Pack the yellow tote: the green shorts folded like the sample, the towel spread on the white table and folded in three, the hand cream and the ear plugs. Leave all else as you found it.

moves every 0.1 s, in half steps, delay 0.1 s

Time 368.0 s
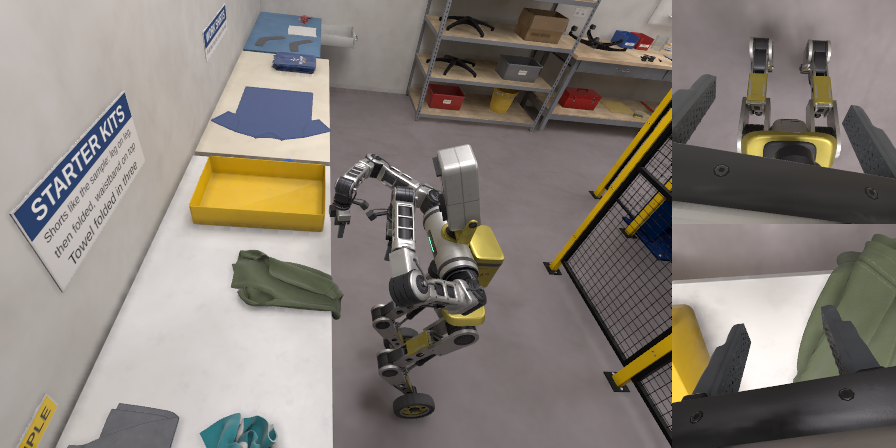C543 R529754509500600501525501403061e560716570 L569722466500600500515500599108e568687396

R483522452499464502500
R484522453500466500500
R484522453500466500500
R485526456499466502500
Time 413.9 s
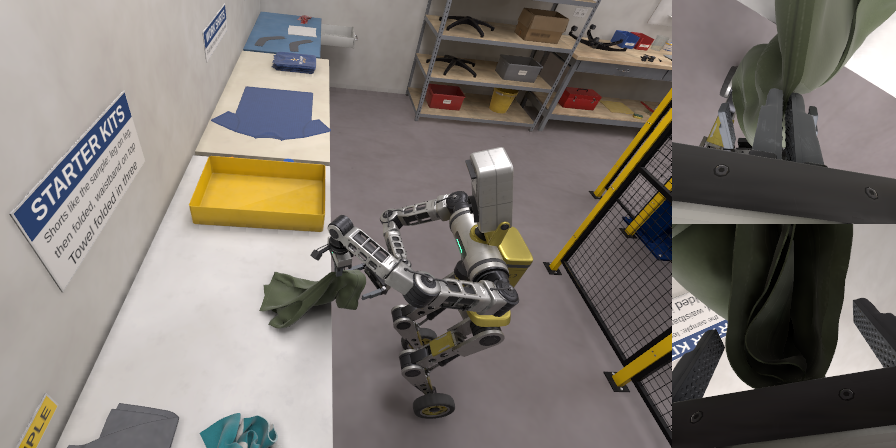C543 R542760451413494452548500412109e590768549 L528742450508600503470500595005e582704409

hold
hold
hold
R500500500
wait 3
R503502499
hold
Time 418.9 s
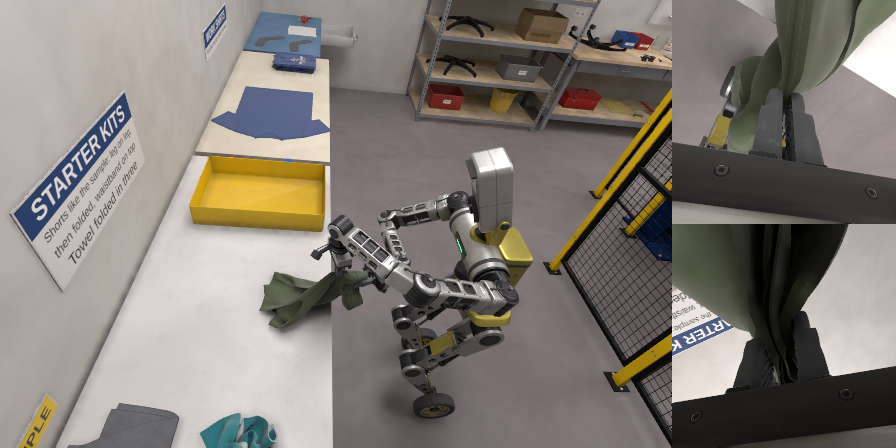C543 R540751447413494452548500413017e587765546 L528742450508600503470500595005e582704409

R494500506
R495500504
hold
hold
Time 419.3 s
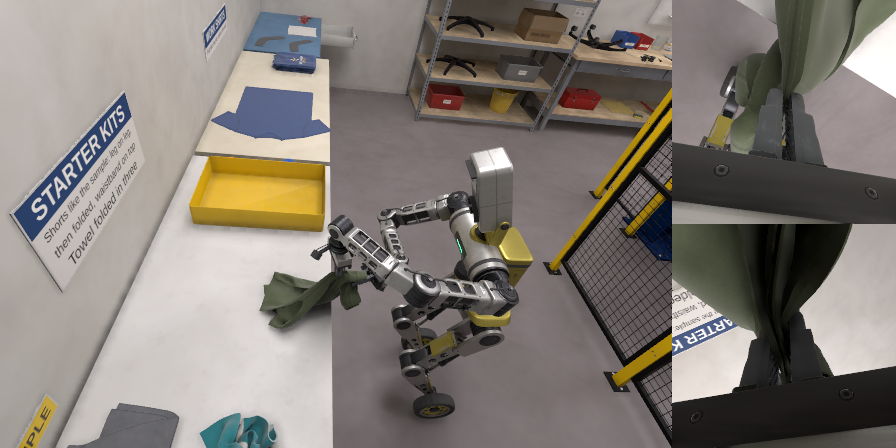C543 R539751448413495451549500413011e587764547 L528742450508600503470500595005e582704409

R500500500500500500495
R500500500500500500495
hold
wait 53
L500500500500500500520
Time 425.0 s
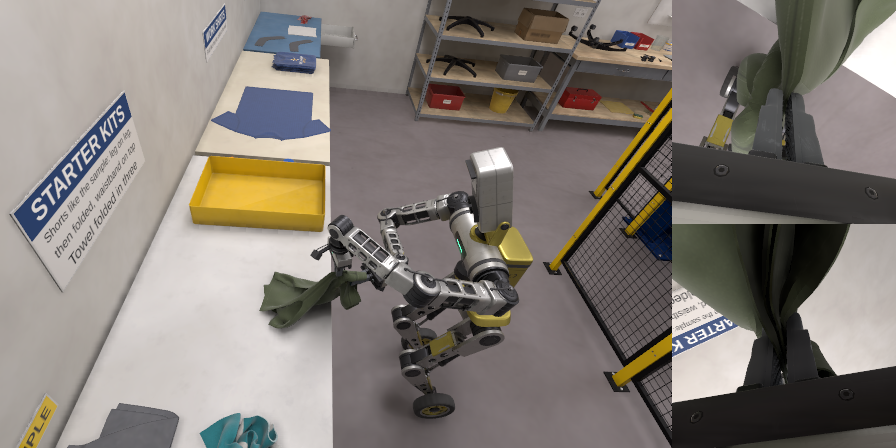C543 R539751448413495451549500413007e587764547 L528742450508600503470500595005e582704409

hold
hold
hold
L501490494
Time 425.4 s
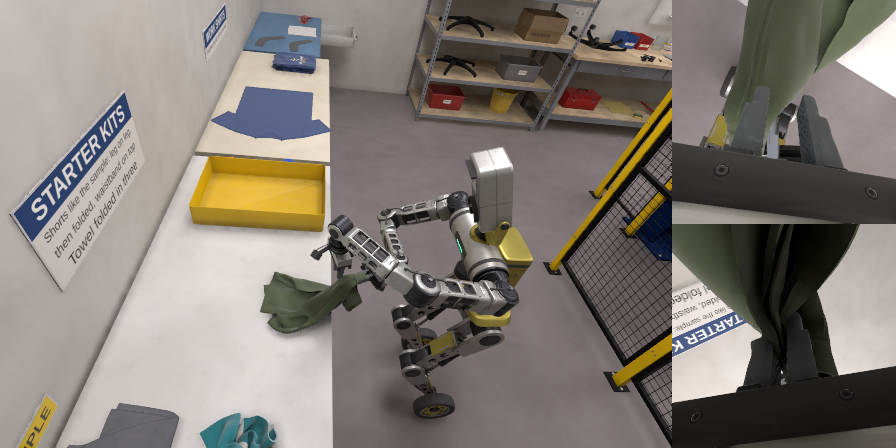C543 R539751448413495451549500413007e587764547 L528742450508600503470500595025e582704409

L499470486501498503500
L499454476503496507508
L500448469503494507500
L502456466503492507509
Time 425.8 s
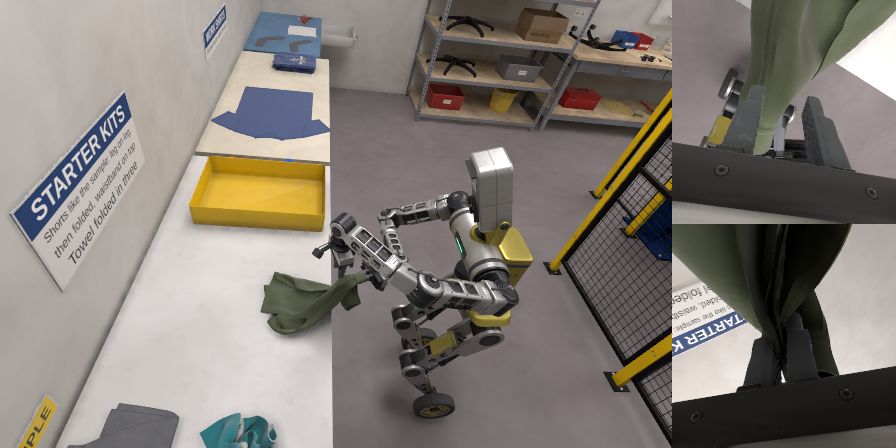C543 R539751448413495451549500413007e587764547 L528734445504600504468497595033e584700406

L502470462505490508500
L504486455506488509507
L505496449507486511500e524498430
L510500445509484512506e531500423
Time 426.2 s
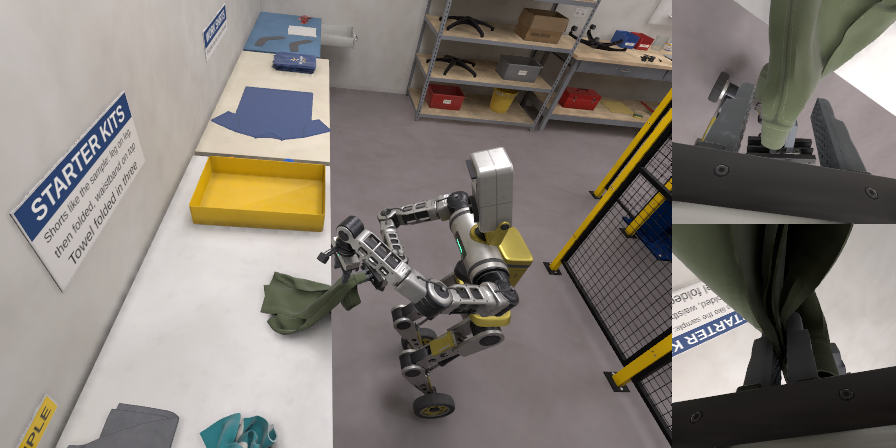C543 R539751448413495451549500413007e587764547 L529730436496600508460491591049e588699395

L512500442509482512500
L515502437510480511505
L516500435510480511500
L521502431509480512504
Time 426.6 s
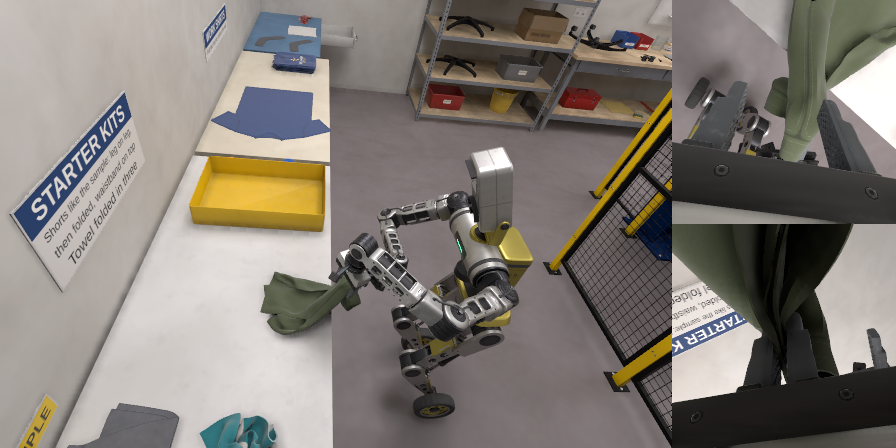C543 R539751448413495451549500413007e587764547 L532730422486598514449481584060e597701378

L525504429509482512500
L526506427510482511503
L526506427510482511500
L529508426508482510500
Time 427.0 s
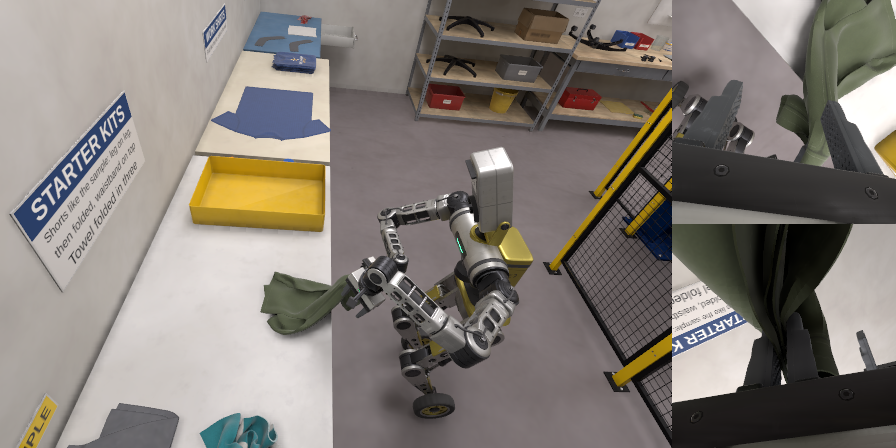C543 R539751448413495451549500413007e587764547 L538731407475595518440470574067e609706364

L530510427508482510500
L528510431508484510500
L529510433506486509500
L529510438506488509506
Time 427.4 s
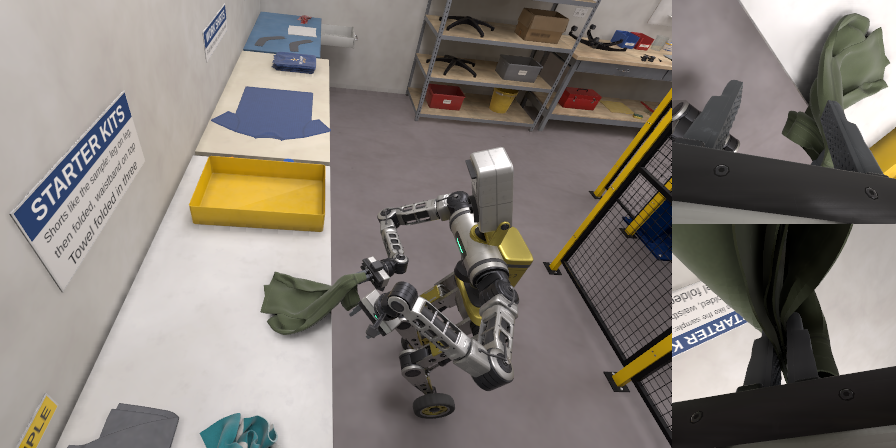C543 R539751448413495451549500413007e587764547 L544733392465592519434462565067e623712354

L526510443505488508500
L519508458504492505497
L510504480
L503502495500498500500
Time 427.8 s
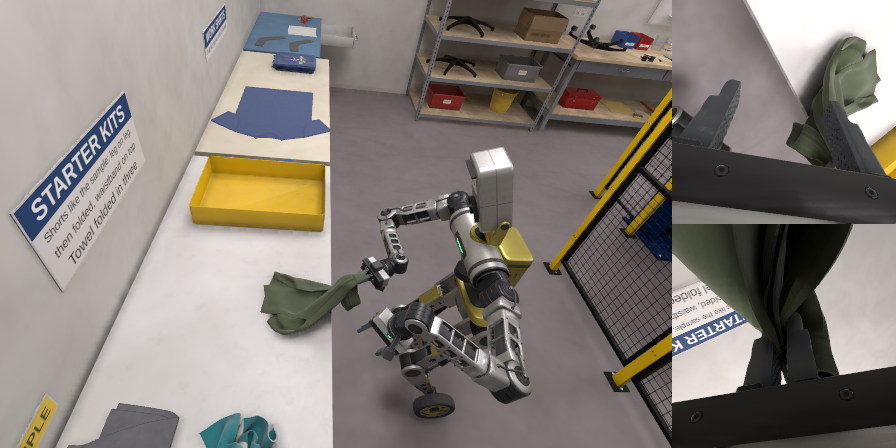C543 R539751448413495451549500413007e587764547 L549735383460590520432457559070e632716350

hold
hold
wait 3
L499502502502498501500
L496504502503496499500
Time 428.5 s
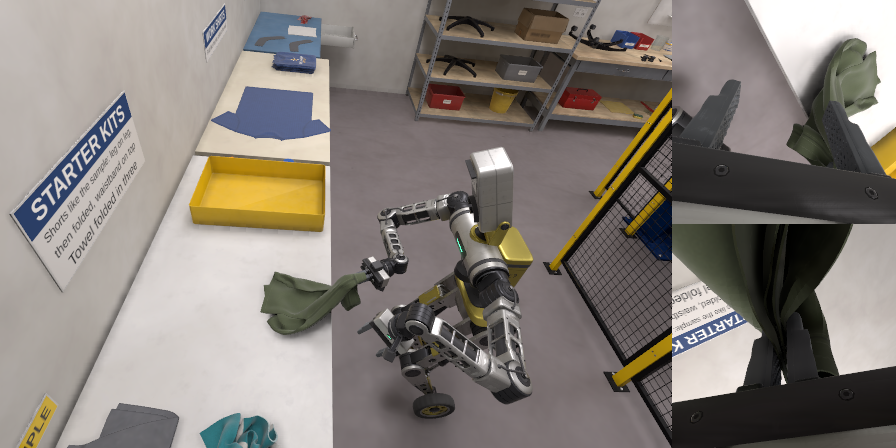C543 R539751448413495451549500413007e587764547 L549735383460590520432457559070e632716350

L493510503505492499500
L491514506507488500500
L490518508512482500500
L488520509514478499500
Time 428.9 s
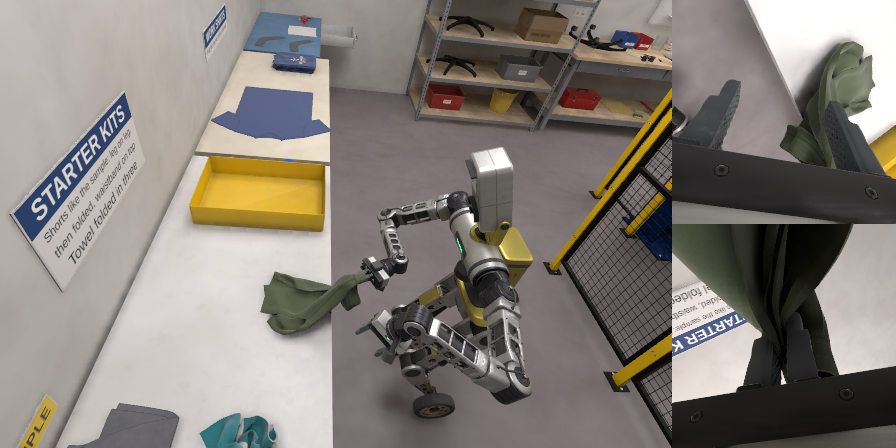C543 R539751448413495451549500413007e587764547 L547737384459589521428455552070e632717350

L485524509516476500500
L484528511517474499500
L485532512520470498500
L483536516524466499500
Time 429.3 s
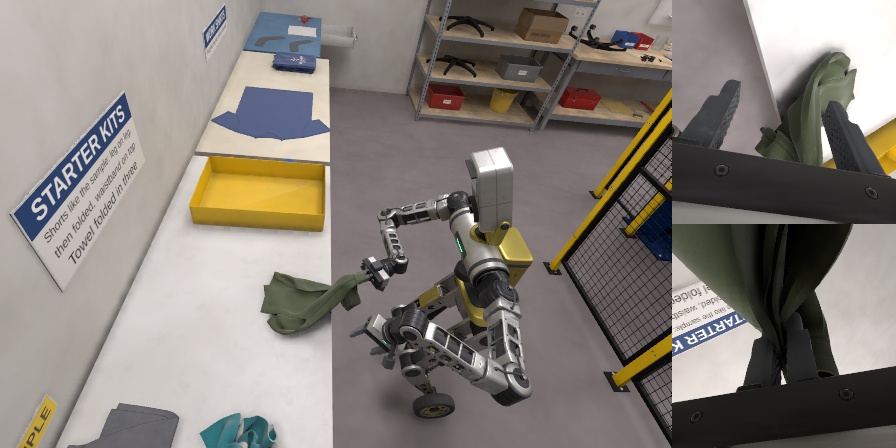C543 R539751448413495451549500413007e587764547 L544743386455586524419450531070e633719350

L483538516528464496500
L484540518531462495500
L486542519533460497500
L487544520535458493500
